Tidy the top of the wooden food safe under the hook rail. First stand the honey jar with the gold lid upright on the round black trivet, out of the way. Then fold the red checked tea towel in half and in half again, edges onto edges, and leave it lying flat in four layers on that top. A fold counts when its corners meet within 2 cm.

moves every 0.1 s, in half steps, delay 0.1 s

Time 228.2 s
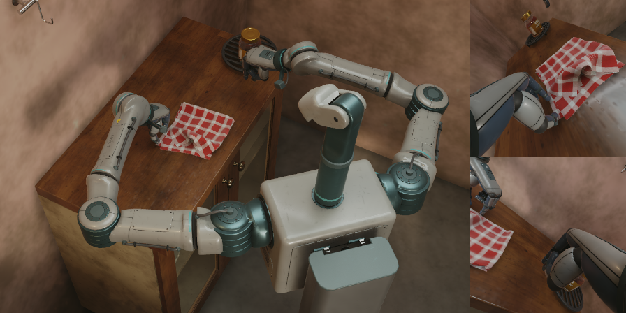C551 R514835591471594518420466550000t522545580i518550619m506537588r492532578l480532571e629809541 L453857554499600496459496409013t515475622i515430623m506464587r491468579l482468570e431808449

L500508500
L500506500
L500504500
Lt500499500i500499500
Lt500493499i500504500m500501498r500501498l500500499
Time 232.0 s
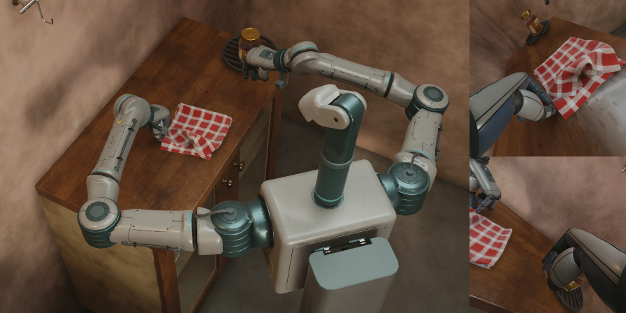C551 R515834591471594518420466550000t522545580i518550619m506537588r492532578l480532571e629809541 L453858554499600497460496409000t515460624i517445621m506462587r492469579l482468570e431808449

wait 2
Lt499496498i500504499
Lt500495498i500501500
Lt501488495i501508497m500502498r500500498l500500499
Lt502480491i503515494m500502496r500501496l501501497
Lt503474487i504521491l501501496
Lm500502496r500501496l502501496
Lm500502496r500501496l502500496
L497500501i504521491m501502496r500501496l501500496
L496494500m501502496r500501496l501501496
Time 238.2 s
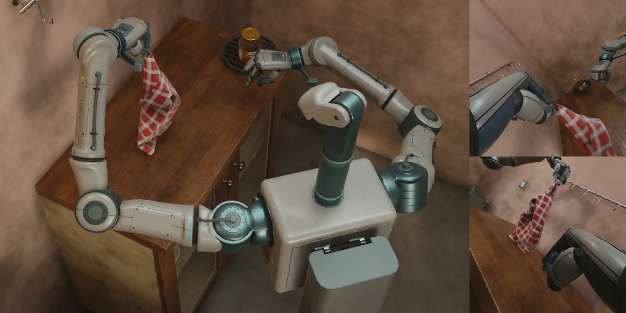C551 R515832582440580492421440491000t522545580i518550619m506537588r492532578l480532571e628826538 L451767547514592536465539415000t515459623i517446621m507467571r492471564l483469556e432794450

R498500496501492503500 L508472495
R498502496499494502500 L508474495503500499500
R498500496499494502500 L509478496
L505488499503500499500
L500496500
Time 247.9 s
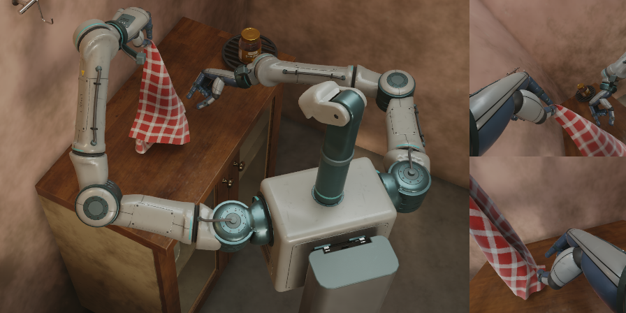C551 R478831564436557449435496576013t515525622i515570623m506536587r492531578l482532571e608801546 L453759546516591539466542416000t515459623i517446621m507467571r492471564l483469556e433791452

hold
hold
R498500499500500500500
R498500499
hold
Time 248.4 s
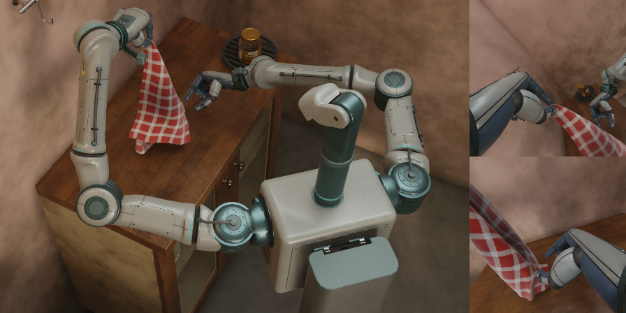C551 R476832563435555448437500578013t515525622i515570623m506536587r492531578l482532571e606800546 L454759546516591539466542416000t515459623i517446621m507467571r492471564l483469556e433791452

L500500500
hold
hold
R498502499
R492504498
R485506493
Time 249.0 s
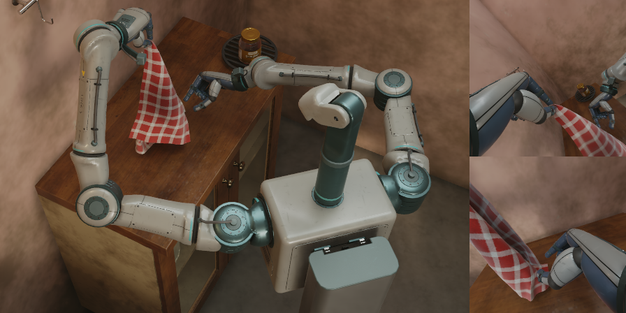C551 R476832563435555448437500578013t515525622i515570623m506536587r492531578l482532571e606800546 L454759546516591539466542416000t515459623i517446621m507467571r492471564l483469556e433791452

R483508490
R480508490
R480508490
R485508491
R486508492
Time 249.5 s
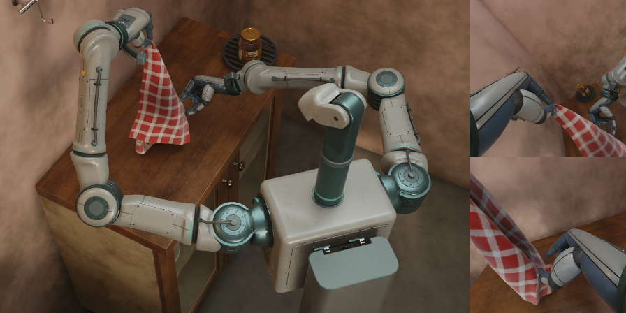C551 R471834560435555448437500578013t515525622i515570623m506536587r492531578l482532571e602799546 L453759546516591539466542416000t515459623i517446621m507467571r492471564l483469556e433791452

R490506494
hold
hold
hold
Rt500505500i500494500
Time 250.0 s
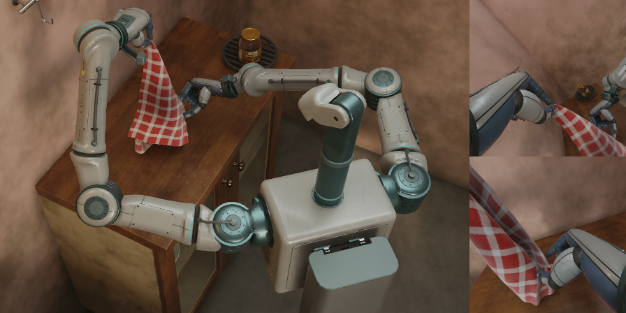C551 R469835559435555448437500578013t515525622i515570623m506536587r492531578l482532571e600799545 L454759546516591539466542416000t515459623i517446621m507467571r492471564l483469556e433791452

Rt500506500i501492499
Rt500506500
Rt500505500
Rt500505500i499500500
Rt500505500i500501500
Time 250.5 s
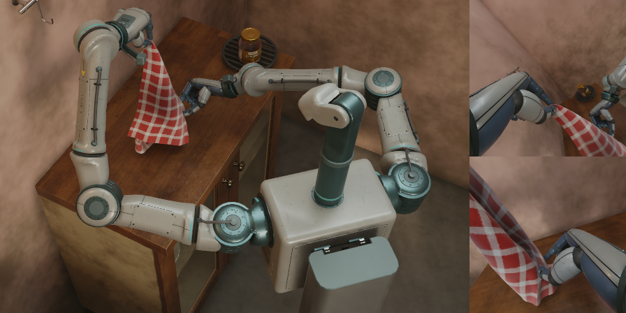C551 R469835559435555448437500578002t515532622i516562622m506536587r492531578l482532571e600799545 L454759546516591539466542416000t515459623i517446621m507467571r492471564l483469556e433791452

Rt500505500
Rt500505500
Rt500505500i500501501
Rt500505500i500502501
Rt500505499i500501500
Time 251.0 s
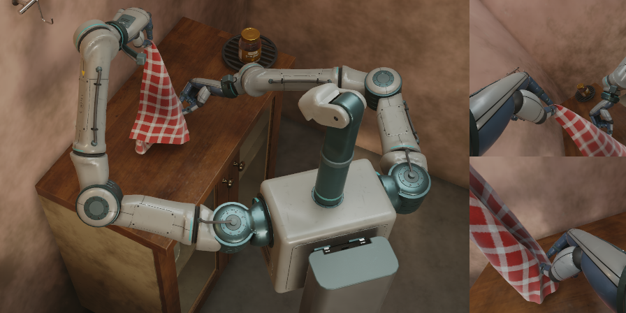C551 R469835559435555448437500578000t515539622i516564622m506536587r492531578l482532571e600799545 L454759546516591539466542416000t515459623i517446621m507467571r492471564l483469556e433791452

Rt499505499i500497499
Rt500505500i500498500
Rt499505499i499501500
Rt499506499
Rt499507499i500498500
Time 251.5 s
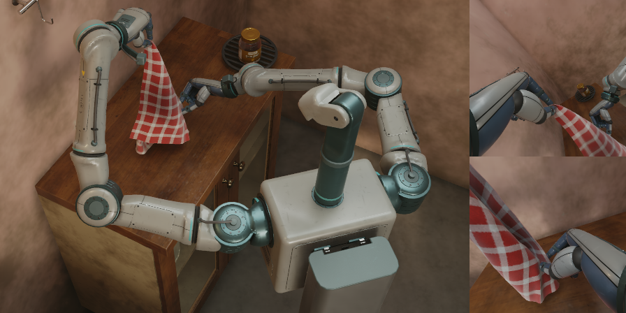C551 R469835559435555448437500578000t516541623i516564622m506537588r492531578l482532571e600799545 L454759546516591539466542416000t515459623i517446621m507467571r492471564l483469556e433791452

Ri501496499
Ri501495499
hold
Ri499504501
hold
Ri500503501
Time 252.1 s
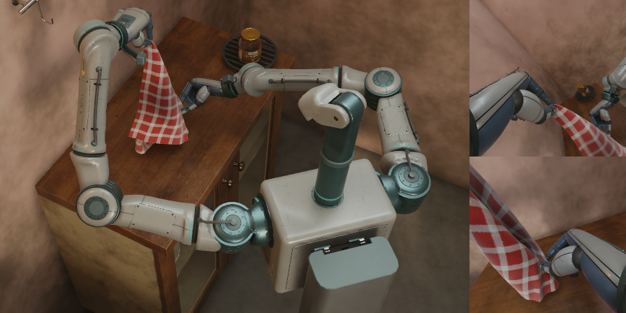C551 R469835559435555448437500578000t516542624i516560622m506538588r492531578l482532571e600799545 L454759546516591539466542416000t515459623i517446621m507467571r492471564l483469556e433791452

Ri501496499
hold
hold
Ri499504501
Ri499506501
Ri499504501
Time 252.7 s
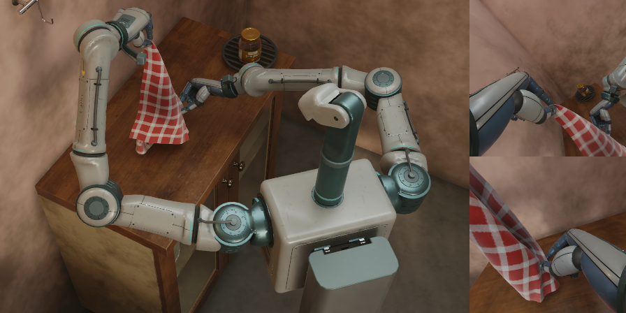C551 R469835559435555448437500578000t516543624i516560622m506538588r492531578l482532571e600799545 L454759546516591539466542416000t515459623i517446621m507467571r492471564l483469556e433791452

Ri500498500
Ri501496499
Ri501495499
hold
Ri499504501
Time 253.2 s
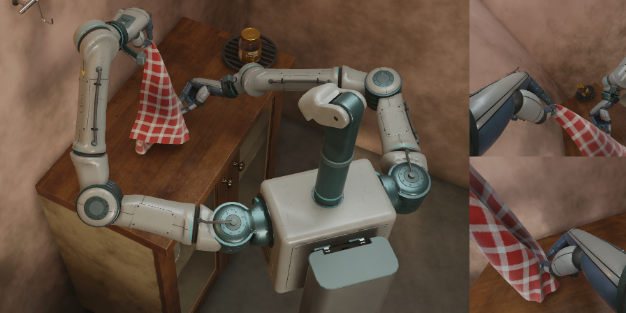C551 R469835559435555448437500578000t516543624i517559622m506538588r492531578l482532571e600799545 L454759546516591539466542416000t515459623i517446621m507467571r492471564l483469556e433791452

hold
Ri499503501
Ri500496499
hold
hold
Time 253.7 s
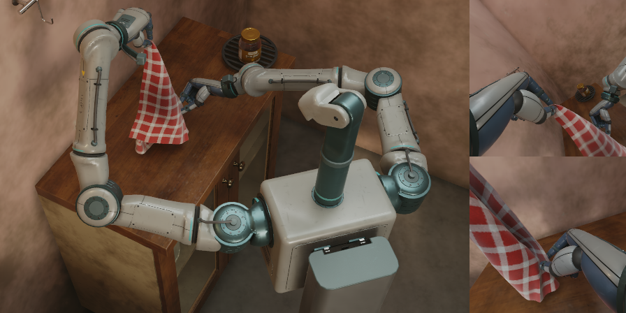C551 R469835559435555448437500578000t516543624i516561622m506538588r492531578l482532571e600799545 L454759546516591539466542416000t515459623i517446621m507467571r492471564l483469556e433791452

Ri500503501
Ri499505501
Ri500503501
Ri500497499
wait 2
Ri499504501
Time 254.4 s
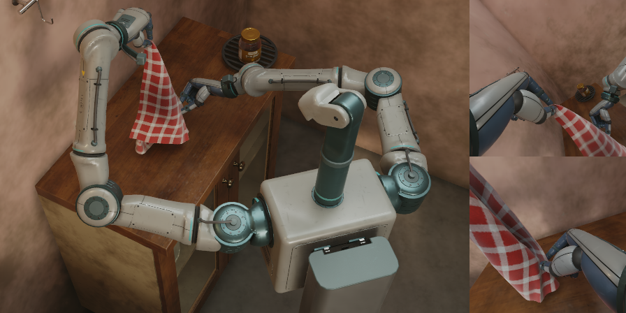C551 R469835559435555448437500578000t516543624i516560621m506538588r492531578l482532571e600799545 L454759546516591539466542416000t515459623i517446621m507467571r492471564l483469556e433791452

Ri499506501
Ri499504501
Ri500500501
Ri500499500
Ri501497500
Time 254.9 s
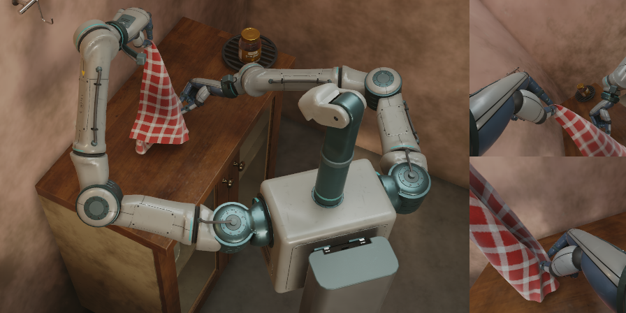C551 R469835559435555448437500578000t516543624i515564622m506538588r492531578l482532571e600799545 L454759546516591539466542416000t515459623i517446621m507467571r492471564l483469556e433791452

Ri501495499
hold
Ri500497499
Ri499503501
Ri499505501
hold
Ri501497499
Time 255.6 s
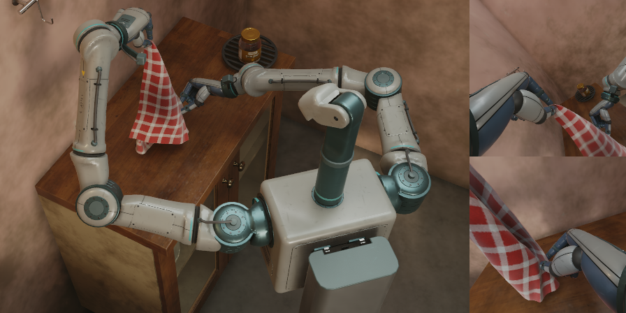C551 R469835559435555448437500578000t516543624i516562622m506538588r492531578l482532571e600799545 L454759546516591539466542416000t515459623i517446621m507467571r492471564l483469556e433791452

hold
Ri500499500
Ri499505501
hold
Ri500497499
hold
Ri500498500
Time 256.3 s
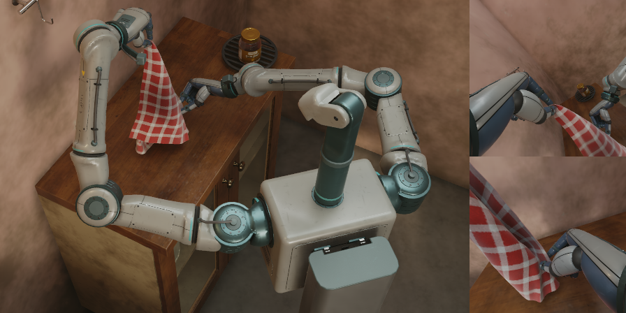C551 R469835559435555448437500578000t516543624i516561622m506538588r492531578l482532571e600799545 L454759546516591539466542416000t515459623i517446621m507467571r492471564l483469556e433791452

Ri499504501
hold
Ri500497499
hold
Ri500499500
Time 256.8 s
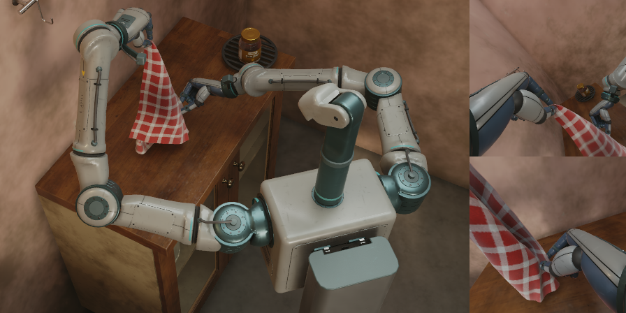C551 R469835559435555448437500578000t516543624i516561622m506538588r492531578l482532571e600799545 L454759546516591539466542416000t515459623i517446621m507467571r492471564l483469556e433791452

Ri499505501
Ri499504501
Ri500497499
Ri501496499
Ri500499500
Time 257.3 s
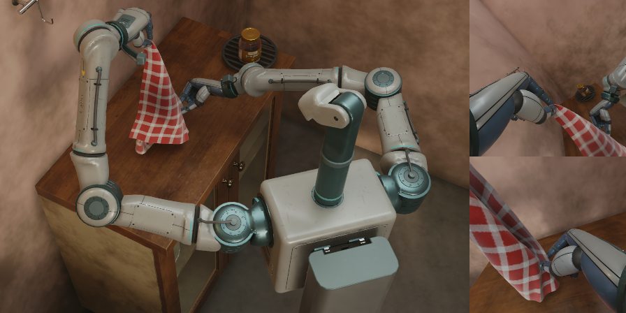C551 R469835559435555448437500578000t516543624i516561622m506538588r492531578l482532571e600799545 L454759546516591539466542416000t515459623i517446621m507467571r492471564l483469556e433791452

Ri499504501
hold
Ri500497499
hold
Ri500497500
Ri499505501
Ri499504501
Ri500497499
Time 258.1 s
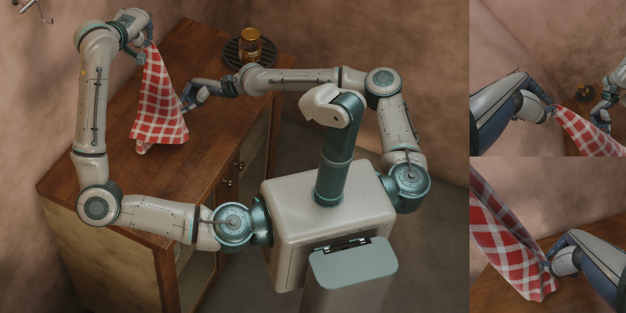C551 R469835559435555448437500578000t516543624i516561622m506538588r492531578l482532571e600799545 L454759546516591539466542416000t515459623i517446621m507467571r492471564l483469556e433791452

Ri501496499
hold
Ri499505501
hold
hold
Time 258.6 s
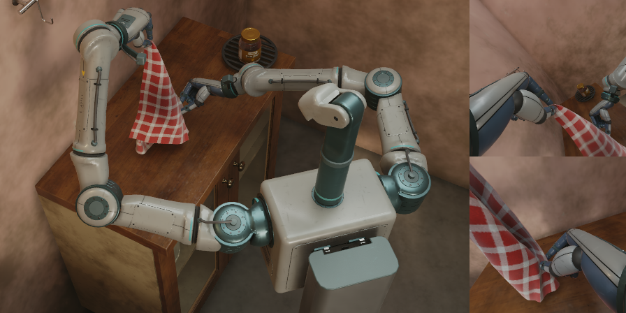C551 R469835559435555448437500578000t516543624i516562622m506538588r492531578l482532571e600799545 L454759546516591539466542416000t515459623i517446621m507467571r492471564l483469556e433791452

Ri500499500
Ri500497500
Ri501496499
Ri501496499
hold
Ri499504501
Ri499505501
hold
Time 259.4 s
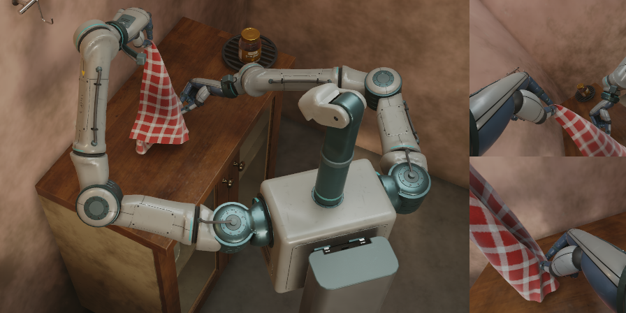C551 R469835559435555448437500578000t516543624i516561622m506538588r492531578l482532571e600799545 L454759546516591539466542416000t515459623i517446621m507467571r492471564l483469556e433791452

Ri500497499
hold
Ri500499500
Ri499504501
hold
Ri500497499
Ri501496499
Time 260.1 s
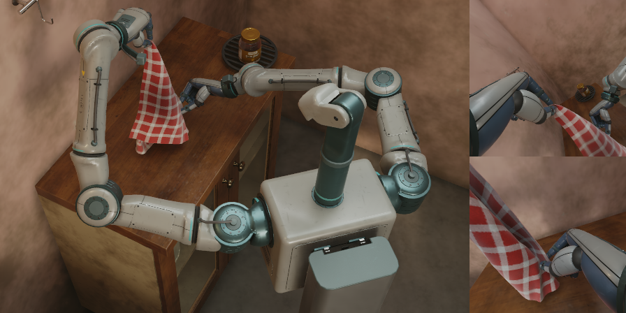C551 R469835559435555448437500578000t517543624i516564622m506538588r492531578l482532571e600799545 L454759546516591539466542416000t515459623i517446621m507467571r492471564l483469556e433791452

Ri500499500
Ri499504501
hold
Ri500497499
hold
Ri500499500
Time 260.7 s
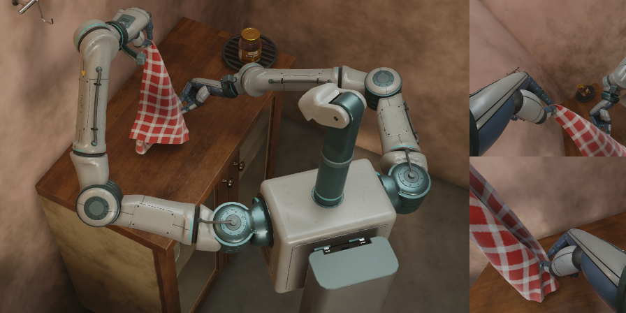C551 R469835559435555448437500578000t517543624i516561622m506538588r492531578l482532571e600799545 L454759546516591539466542416000t515459623i517446621m507467571r492471564l483469556e433791452

Ri499504501
hold
Ri500497499
Ri501496499
Ri500499500
Ri499504501
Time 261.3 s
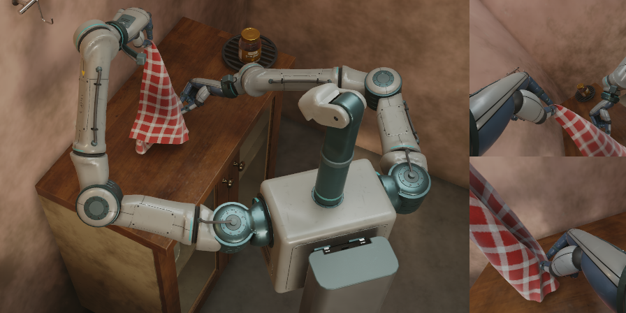C551 R469835559435555448437500578000t517543624i516561622m506538588r492531578l482532571e600799545 L454759546516591539466542416000t515459623i517446621m507467571r492471564l483469556e433791452

hold
Ri500497499
hold
Ri500499500
Ri499505501
Ri499504501
Ri500497499
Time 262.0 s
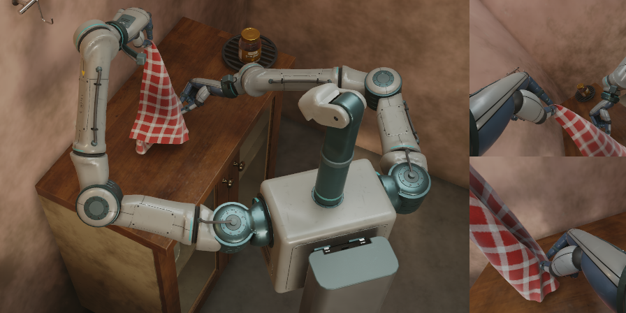C551 R469835559435555448437500578000t517543624i516563622m506538588r492531578l482532571e600799545 L454759546516591539466542416000t515459623i517446621m507467571r492471564l483469556e433791452

Ri501496499
Ri500499500
Ri499504501
hold
Ri500497499
hold
Ri500499500
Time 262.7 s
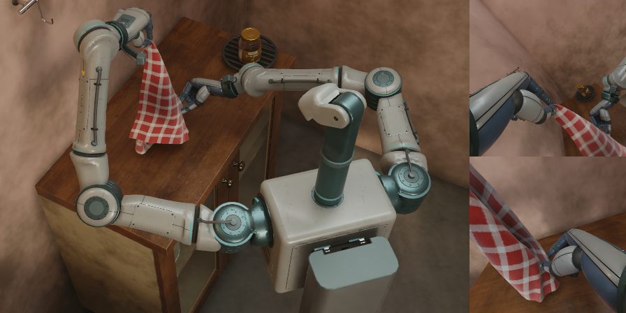C551 R469835559435555448437500578000t517543624i516561622m506538588r492531578l482532571e600799545 L454759546516591539466542416000t515459623i517446621m507467571r492471564l483469556e433791452

Ri499505501
Ri499504501
Ri500497499
Ri501496499
Ri500499500
Ri499504501
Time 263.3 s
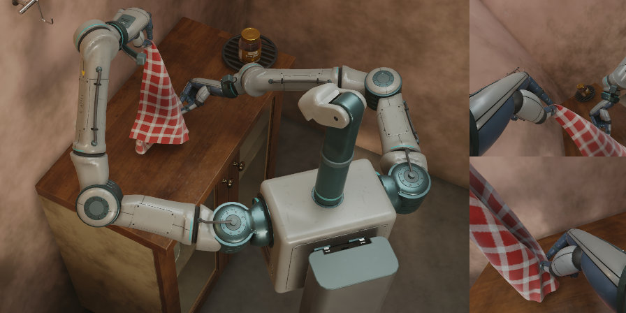C551 R469835559435555448437500578000t517543624i516561622m506538588r492531578l482532571e600799545 L454759546516591539466542416000t515459623i517446621m507467571r492471564l483469556e433791452

hold
Rt500503496i503490498m500495494r500497493l501497494
Ri503490498m500496492
Rt500504496m500496492r500497494
Ri502497499m500496493r500497495
Rm500496494
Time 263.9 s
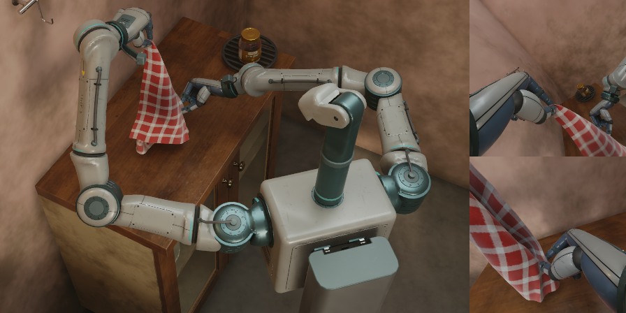C551 R469835559435555448437500578000t517542622i518556621m506534581r492528572l482529565e600799545 L454759546516591539466542416000t515459623i517446621m507467571r492471564l483469556e433791452

Ri502496499m500496495l501500500
Ri501492498m500497495
hold
Ri500495499
Ri500498499
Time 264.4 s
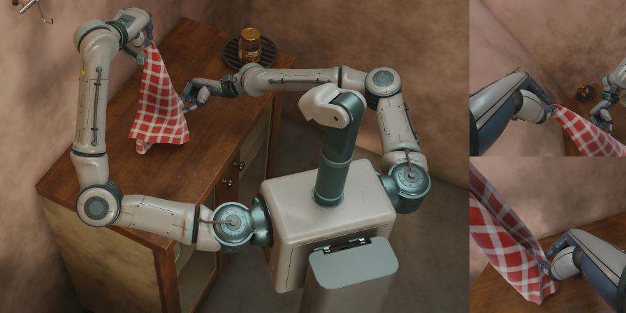C551 R469835559435555448437500578000t517542621i521556621m505530575r492526570l482529563e600799545 L454759546516591539466542416000t515459623i517446621m507467571r492471564l483469556e433791452

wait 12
R500492504504500498500 L497500498499500502500
R501484510508498495500 L492500493
R503480511510498495500 L489500491498500503500
R503480511511498493500 L489502491498500503500
R502476513511498493500 L489502491498502503500
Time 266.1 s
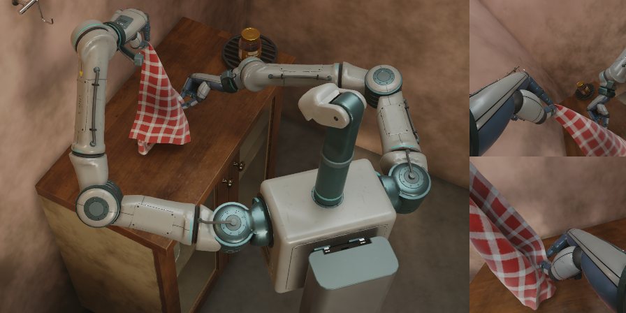C551 R470832561438561450436497577000t517542621i521556621m505530575r492526570l482529563e599796545 L452759544514591538465541416000t515459623i517446621m507467571r492471564l483469556e433791452

R501474514511498493500 L486502489497502505500
R501472514514496492500 L486502489497500505500
R501470514515496490500 L484502488497500505500
R501468514515496490500 L482502487497500505500
R501466517515498490500 L482504487497500505500
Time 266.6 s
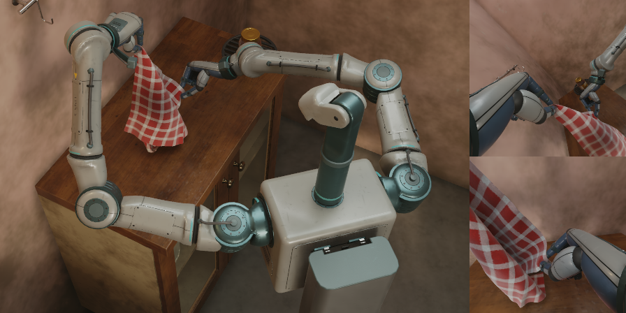C551 R470825566444571457434493574000t517542621i521556621m505530575r492526570l482529563e597790544 L448760541510593536463537415000t515459623i517446621m507467571r492471564l483469556e433791451

R500464519518498490500 L482504487497502505500
R499464518518496490500 L482504487497502505500
R496462514518496490500 L480506486496500507500
R496462514518496490500 L479506485496500507500
R496460514520498491500e484482492 L479504485496500507500
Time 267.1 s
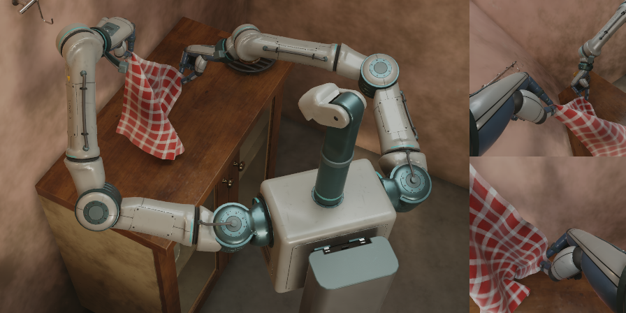C551 R470815571453582468430488571000t517542621i521556621m505530575r492526570l482529563e593783542 L442761537505594533460532414000t515459623i517446621m507467571r492471564l483469556e433791449

R495458516520498493500 L479504485498500508500
R495460516521500496500 L479506485498502508500
R495460513521502496500 L480506483498502508500
R495458513521502496500 L480506483498502508500
R493460512523500497500 L478508482498502511500
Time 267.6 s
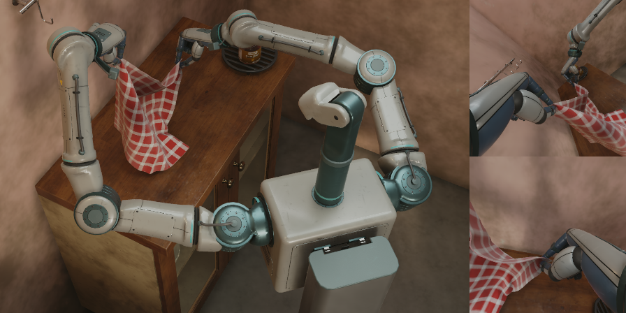C551 R469804575458589484429479567000t517542621i521556621m505530575r492526570l482529563e589777539 L436763533499595531457527414000t515459623i517446621m507467571r492471564l483469556e432791447

R493460512523502497500 L477510484499500509500
R493458512521502496500 L479510485498500508500
R494460510521502496500 L479510485498502508500
R496462511521502496500 L479508485498502508500
R494462510520500498500e487490490 L479510485498502508500
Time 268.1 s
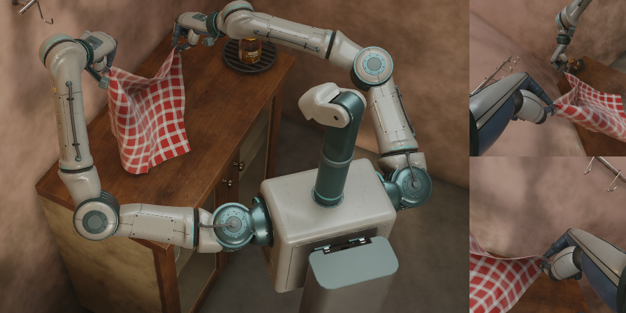C551 R467794579461592503429468563000t517542621i521556621m505530575r492526570l482529563e586771535 L430765528491595530454523414000t515459623i517446621m507467571r492471564l483469556e432792444

R494462510518500497500 L481510484498500508500
R494466510518502497500 L482512487498500508500
R493464508517502499500 L482510487498502508500
R494468506517500499500 L482510487499502506500
R494470506515500498500 L484510488499500506500
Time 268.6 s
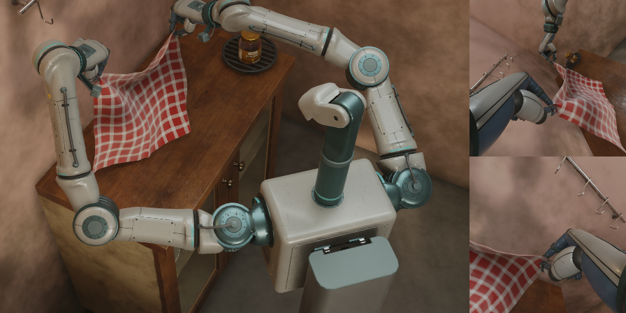C551 R466783582463591519429459557000t517542621i521556621m505530575r492526570l482529563e582767531 L424768524485595528452518414000t515459623i517446621m507467571r492471564l483469556e432793442

R494472506515502498500 L486510489499500506500
R494472506514502499500 L486508489499500506500
R493476503512500500500 L487508490
R495480504510500499500 L491506492498502503500
R498488503 L495504497
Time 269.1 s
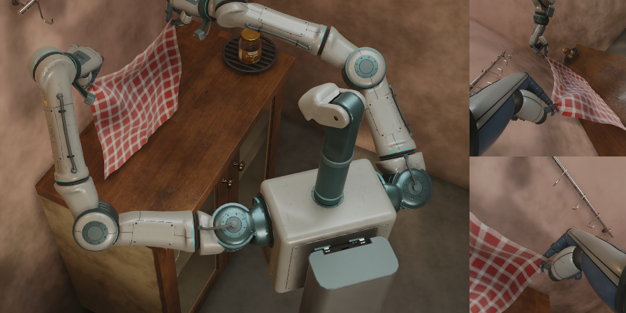C551 R464776584465588531428453552000t517542621i521556621m505530575r492526570l482529563e579764528 L420771521481594527451514414000t515459623i517446621m507467571r492471564l483469556e432794439

hold
R499500502
hold
hold
hold
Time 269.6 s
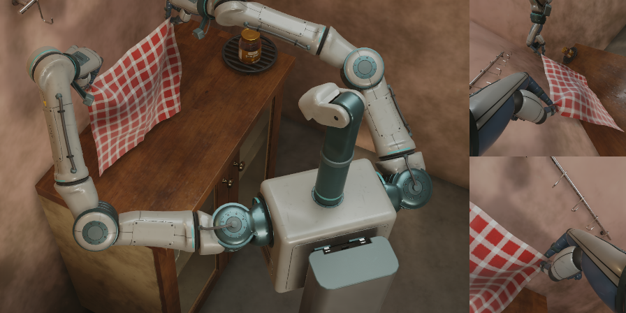C551 R464775584465588532428453551000t517542621i521556621m505530575r492526570l482529563e578764528 L420771521480594527450513414000t515459623i517446621m507467571r492471564l483469556e432794439

hold
hold
hold
hold
hold
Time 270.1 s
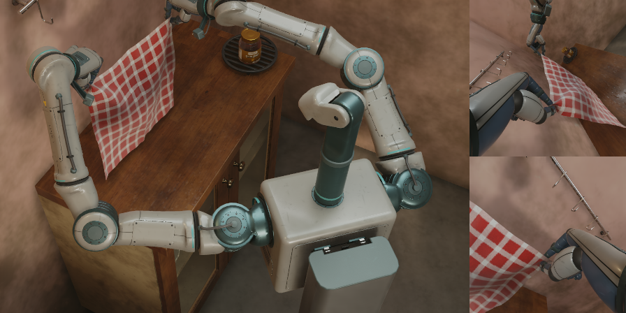C551 R464775584465588532428453551000t517542621i521556621m505530575r492526570l482529563e578764528 L420771521480594527450513414000t515459623i517446621m507467571r492471564l483469556e432794439

hold
hold
hold
hold
hold
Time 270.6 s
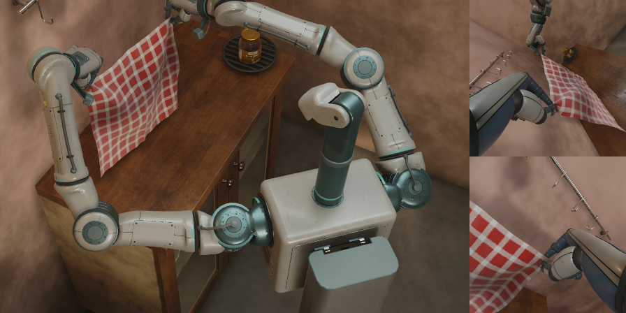C551 R464775584465588532428453551000t517542621i521556621m505530575r492526570l482529563e578764528 L420771521480594527450513414000t515459623i517446621m507467571r492471564l483469556e432794439

hold
hold
hold
hold
hold
